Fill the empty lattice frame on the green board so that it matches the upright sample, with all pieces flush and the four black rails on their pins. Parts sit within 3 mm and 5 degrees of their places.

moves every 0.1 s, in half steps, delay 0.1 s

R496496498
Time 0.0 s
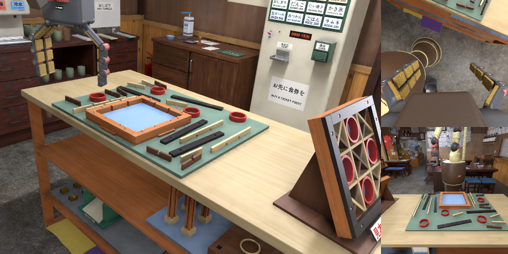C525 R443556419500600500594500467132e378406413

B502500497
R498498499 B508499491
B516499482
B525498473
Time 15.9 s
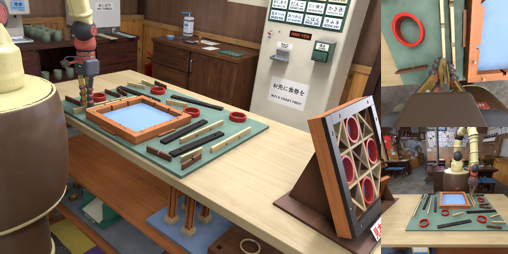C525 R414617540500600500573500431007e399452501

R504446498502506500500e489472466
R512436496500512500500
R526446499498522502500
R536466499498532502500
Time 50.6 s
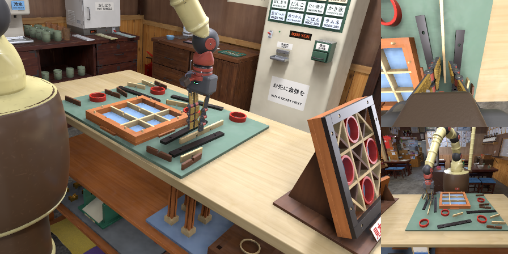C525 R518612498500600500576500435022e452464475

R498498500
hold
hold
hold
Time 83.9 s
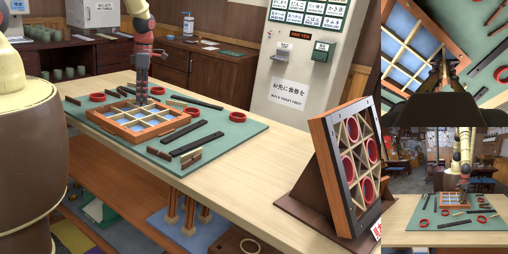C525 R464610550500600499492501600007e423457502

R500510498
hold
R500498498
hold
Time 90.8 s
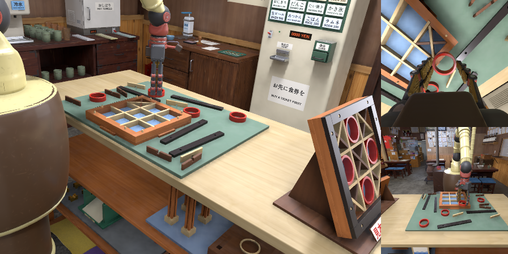C525 R478603553500600500492500600067e428457500

R502500414
R502508432
R501514452
R501518476
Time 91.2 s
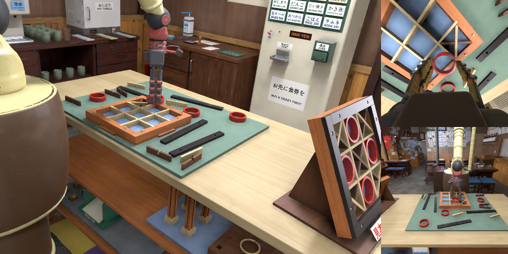C525 R478604539500600500492500600067e429455494

R500516492
R498508498
Re496510498
hold
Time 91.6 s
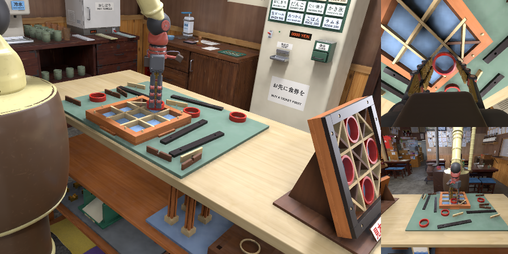C525 R479608538500600500492500600067e429456494

hold
hold
hold
hold
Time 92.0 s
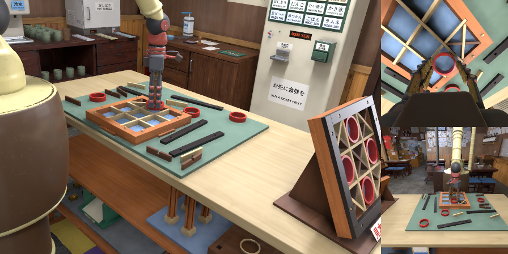C525 R478607537500600500492500600067e429456494

hold
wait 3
R500500498
R500502498
R500504498
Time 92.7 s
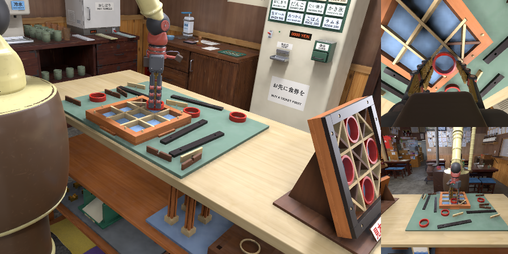C525 R478608537500600500492500600067e430457494

R500502498
R498504498
R498504498
hold
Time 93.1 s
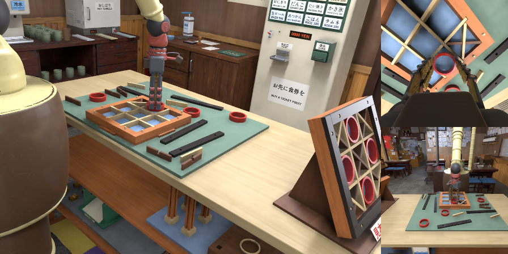C525 R478609537500600500492500600067e430457495

hold
hold
R500502498
R500508498
R500508498
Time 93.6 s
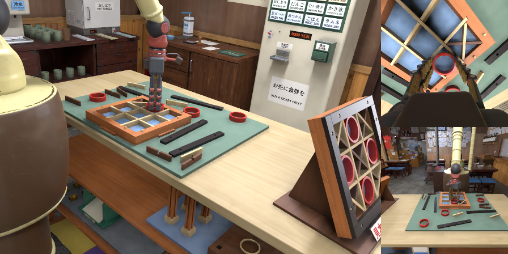C525 R479610537500600500492500600067e431458495

R498504498500502500514
R498498498500502498510
hold
hold
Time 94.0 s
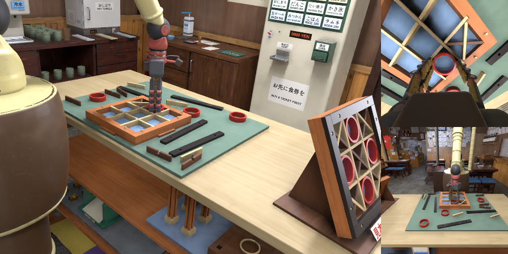C525 R478611537501600500493501600070e431459495

hold
hold
hold
hold
R500488498
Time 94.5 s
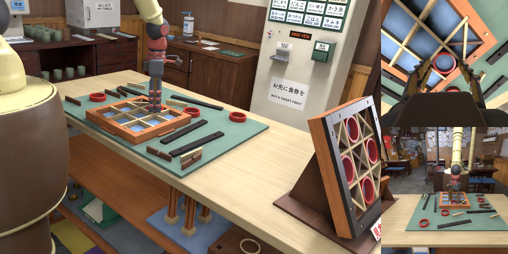C525 R478611537501600499493501600077e431459495

R504478500502500500505
R518466502
R536464507
R564472516500500502500
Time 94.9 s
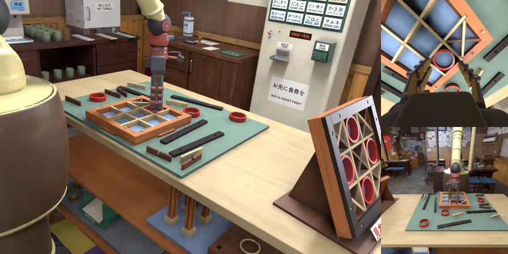C525 R482606538501600500493500600077e430456494

R583486520
R593494523
R593496523
R584498518
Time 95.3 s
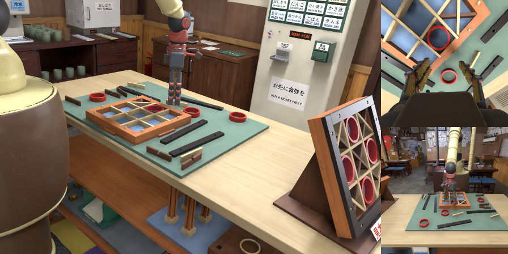C525 R501604543499600500493500600083e440463497

R574500516
R556508512
R540516509500500498500
R520520505
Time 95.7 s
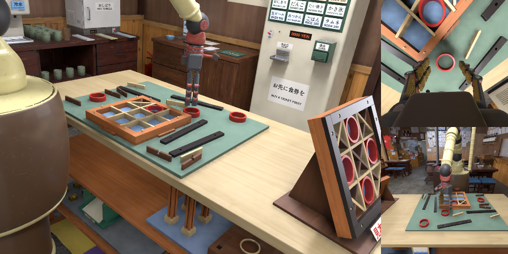C525 R513607546499600500492500600082e448470499

R508514502
R500506500
R496502498
hold
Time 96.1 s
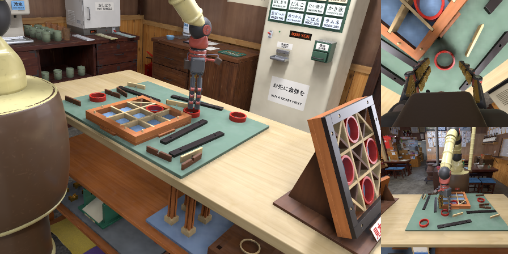C525 R515609547500600500492500600082e449472500

R498498500
hold
hold
hold
hold
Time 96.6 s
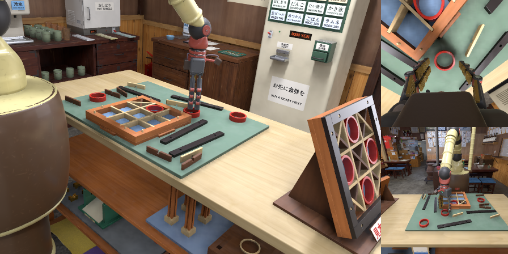C525 R515609547500600500493500600083e449473500

R496496500
hold
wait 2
R496502498
R496508498
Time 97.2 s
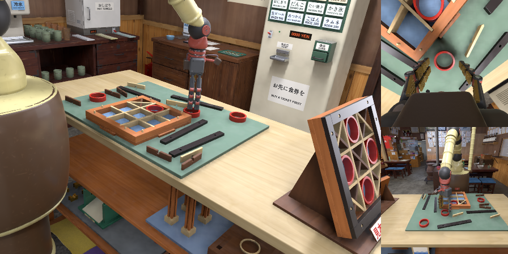C525 R514609547500600500493500600082e449473500

R496514498
R498518500
R498520500
R498516500
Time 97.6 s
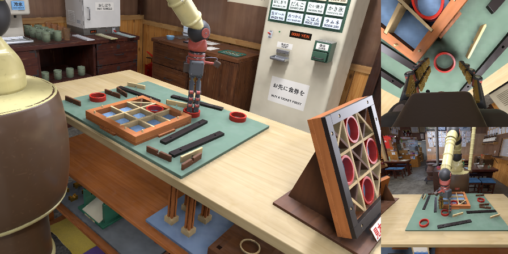C525 R514614547500600500493500600083e450475501

R498508498
R498504498
hold
hold
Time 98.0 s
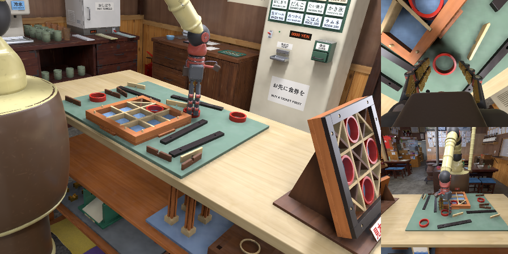C525 R514616547500600500492500600082e451476501

R498496500500500500477
hold
hold
hold
hold
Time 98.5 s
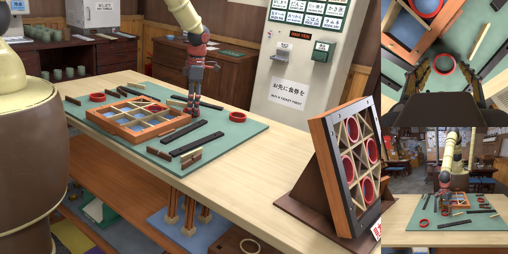C525 R514616547500600500493500600077e451476501

hold
hold
hold
hold
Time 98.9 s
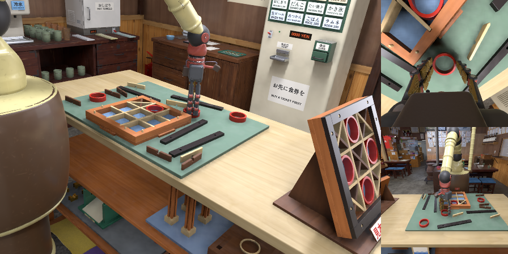C525 R514616547500600500493500600068e451476501

hold
R498484498
R498470498
R494448492
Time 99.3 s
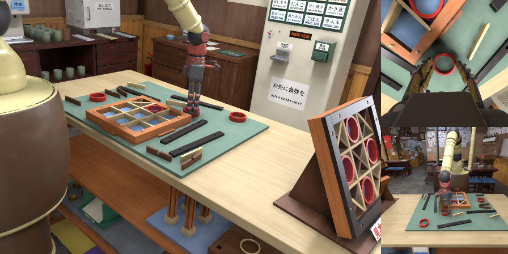C525 R514613547500600500493500600067e450475501

R482436482500502500500
R461440459500508500500
R438460436500514502500
R426480422500516502500
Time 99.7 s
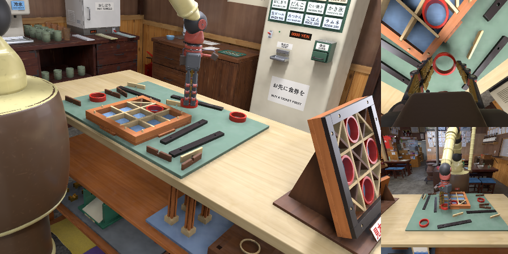C525 R507603539500600500498500600067e443463494

R424492418498516500500
R424498420498516500500
R424498422498516502500
R428496426498514502500
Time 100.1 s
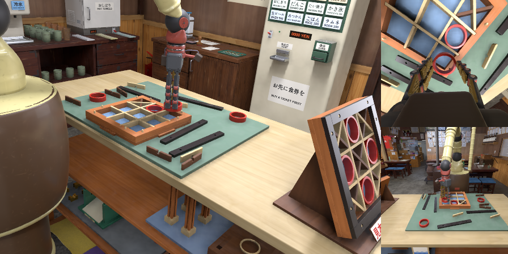C525 R492602523501600500510499600067e434454485

R436498430498512502500
R449506445500512500500
R463514461500508502500
R479518479498504502500
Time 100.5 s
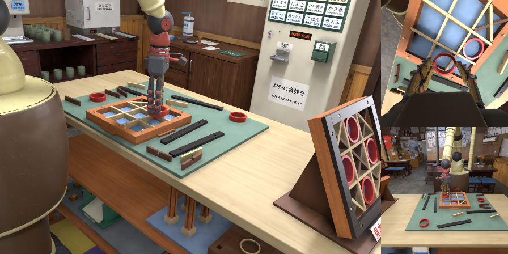C525 R480604510500600500518500598067e429450479

R492518492
R498510498
hold
hold
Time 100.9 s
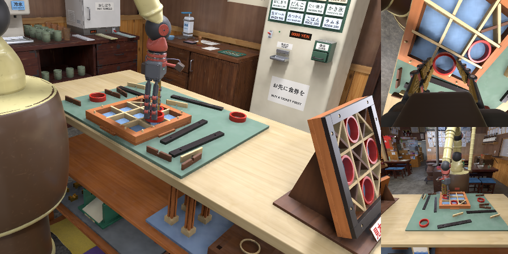C525 R480607510500600499518501598067e430451480

hold
hold
hold
hold
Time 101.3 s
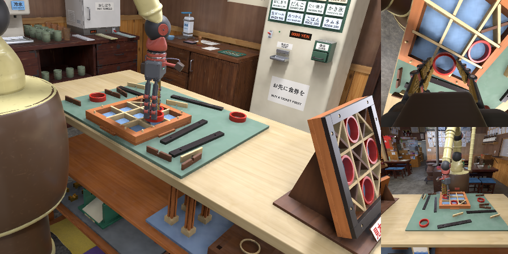C525 R480607510500600500518500598067e430451480

hold
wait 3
R498500500
R498504500
R498504498
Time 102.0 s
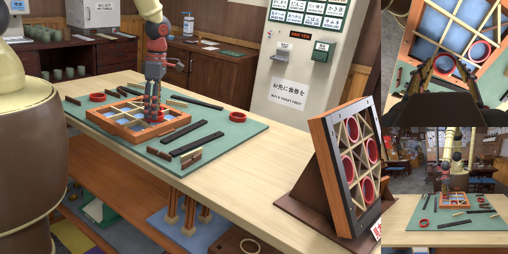C525 R480607510500600500518501598067e430451480

R498504498
R498504498
R498504498
R498502500502500498500
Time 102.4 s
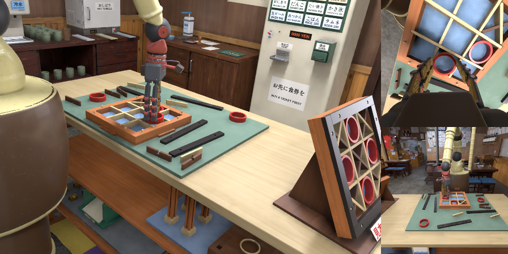C525 R480609510500600500518500598067e431452480

hold
hold
R498496498
R498498498
R498504498
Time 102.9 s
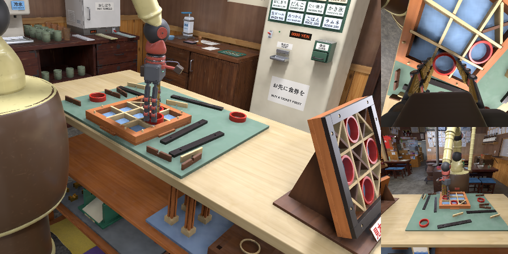C525 R480609510500600500518499598067e431452480

R498510498
R500510500
R498504500500500500514
R498500498500500500510
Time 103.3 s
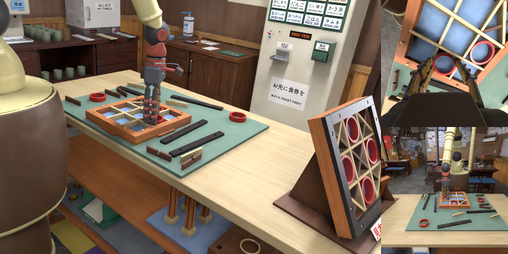C525 R480611510500600500518500598067e432454481

hold
hold
hold
hold
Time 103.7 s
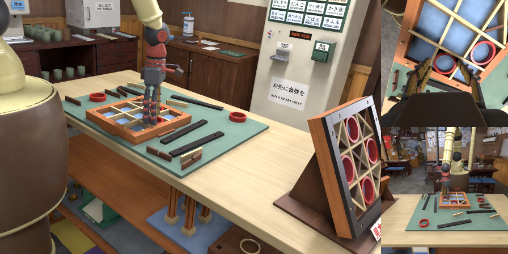C525 R480611510500600500518500598078e432454481

hold
R498496500
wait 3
R498488498
R500478494500502500460
R503466476500506500460
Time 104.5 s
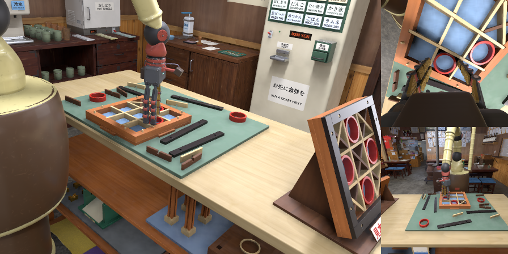C525 R480609509500600500519500598078e431452480

R505464454500510500460
R510472428500516500500
R514486410498522500500
R517496400498524500460
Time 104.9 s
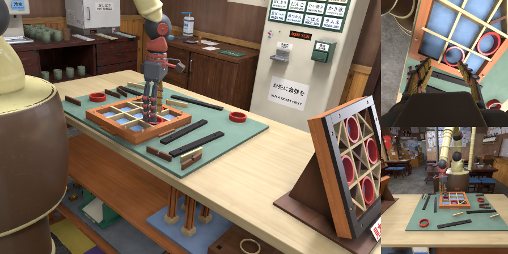C525 R482604496500600501529499596067e429448472

R517498396498526500460
R517498396498526500463
R515498398498524500500
R513504406498522500500
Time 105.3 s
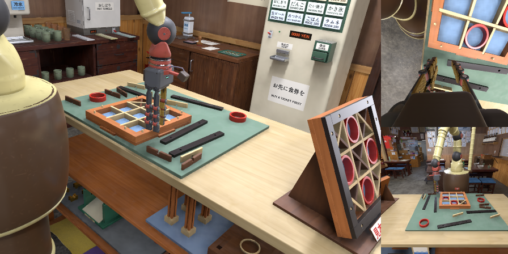C525 R486605475500600501546499589032e431448461

R510510416498520500500
R508520438498516500500
R505526458498510500500
R501526480
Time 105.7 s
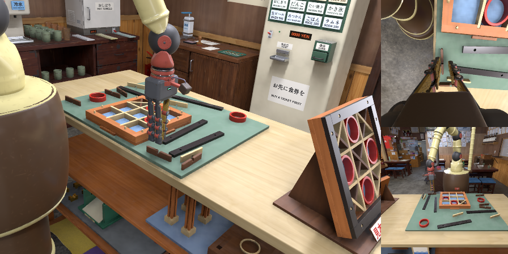C525 R489609461499600501556499583022e436450455

R498520492
R498510498
R498504500
hold
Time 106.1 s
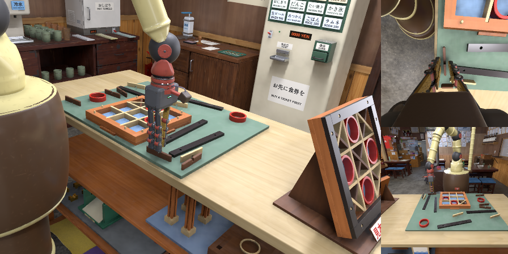C525 R489612460499600500556500583022e438452455

hold
hold
R498500498
R498506498
R498512500
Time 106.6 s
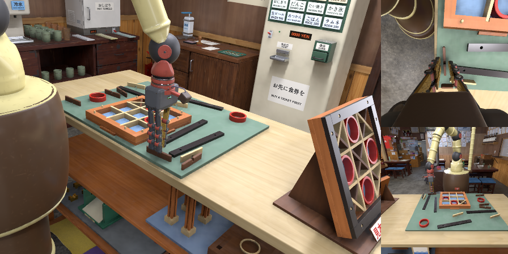C525 R489613460500600500556500583022e438453455

R498516500
R496516500
R496514500
R498508500
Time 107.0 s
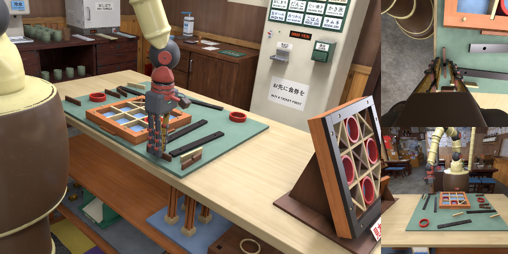C525 R489617460499600500556500583022e441455455

R498504500
hold
hold
R498496500500500500478
hold
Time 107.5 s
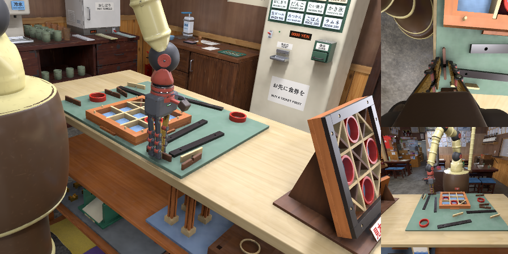C525 R489618460499600500556500583022e441456455

hold
hold
hold
hold
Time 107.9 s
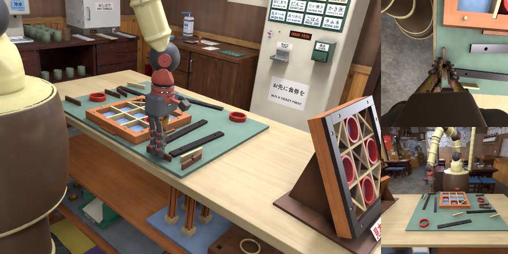C525 R489618460499600500556500583008e441456455

hold
hold
hold
hold
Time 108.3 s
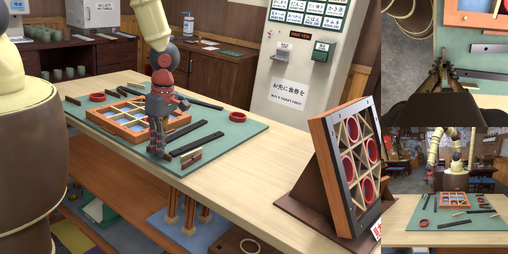C525 R489618460499600500556500583008e441456455

R498482500
R496466502
R494444510500496498500
R487436526500492500500
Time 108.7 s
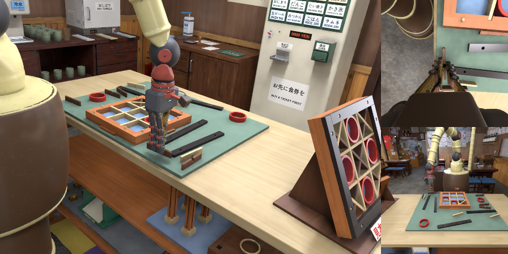C525 R489612461500600500555500583007e437452455

R476444557500482500500
R468466589500474502500
R459486605500468502500
R459496609502466502500
